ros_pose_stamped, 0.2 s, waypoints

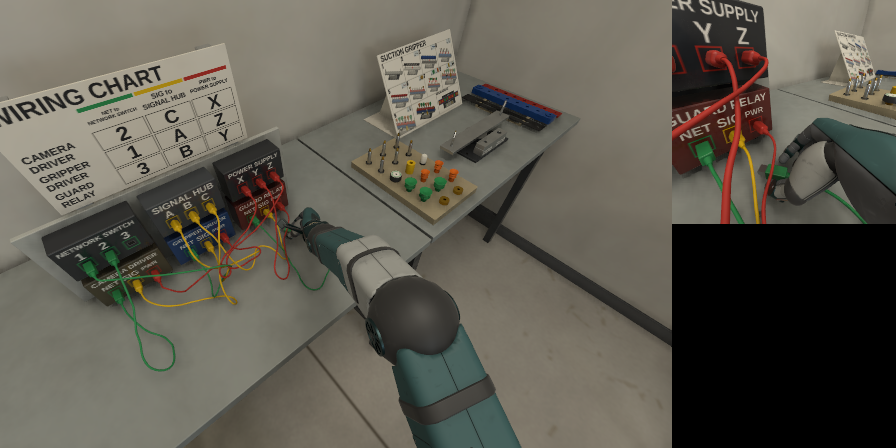R 238 771 18, -36 55 -75, 84 54 0, 16, tips 15 25 125, 15 69 125, 7 44 74. Base. Head 53 49. Camera -13 235 698, 40 52 -75, 79 -61 0
pose: {position: {x: 0.2383, y: 0.7713, z: 0.0178}, orientation: {x: -0.446, y: -0.822, z: -0.168, w: 0.311}}
gripper: {position: 0.0160}
thumb: {thumb_x: 0.0151, thumb_y: 0.0252, thumb_z: 0.1246}
index: {index_x: 0.0150, index_y: 0.0689, index_z: 0.1251}
middle: {middle_x: 0.0065, middle_y: 0.0437, middle_z: 0.0738}
base: {forward: 0.0000, left: 0.0000, turn_left: 0.000}
head: {pan: 0.918, tilt: 0.849}

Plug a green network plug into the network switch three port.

pose: {position: {x: 0.2384, y: 0.7717, z: 0.0166}, orientation: {x: -0.445, y: -0.822, z: -0.172, w: 0.311}}
gripper: {position: 0.0159}
thumb: {thumb_x: 0.0152, thumb_y: 0.0247, thumb_z: 0.1245}
index: {index_x: 0.0149, index_y: 0.0685, index_z: 0.1251}
middle: {middle_x: 0.0064, middle_y: 0.0432, middle_z: 0.0736}
